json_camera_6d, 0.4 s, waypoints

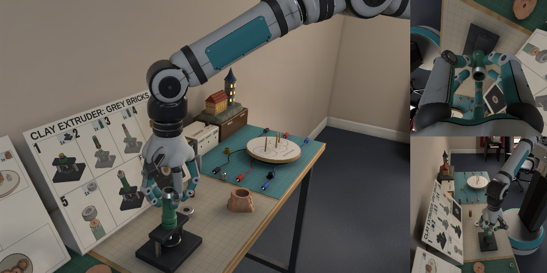R -77 127 772, -2 91 41, -42 -38 82, 40, tips 0 -28 146, 26 -9 146, 16 23 146, -16 23 147, -26 -8 147. Camera 584, 2 -91 -41
{"arm": {"position": [-0.077, 0.127, 0.772], "rotation": [-0.906, 0.155, -0.394, -0.423, -0.382, 0.822], "gripper": 0.040, "thumb": [0.000, -0.028, 0.146], "index": [0.026, -0.009, 0.146], "middle": [0.016, 0.023, 0.146], "ring": [-0.016, 0.023, 0.147], "little": [-0.026, -0.008, 0.147]}}

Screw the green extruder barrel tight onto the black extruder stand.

{"arm": {"position": [-0.076, 0.127, 0.771], "rotation": [-0.303, 0.386, -0.871, -0.953, -0.145, 0.267], "gripper": 0.041, "thumb": [0.000, -0.028, 0.146], "index": [0.026, -0.009, 0.146], "middle": [0.016, 0.023, 0.146], "ring": [-0.017, 0.023, 0.147], "little": [-0.025, -0.008, 0.146]}}
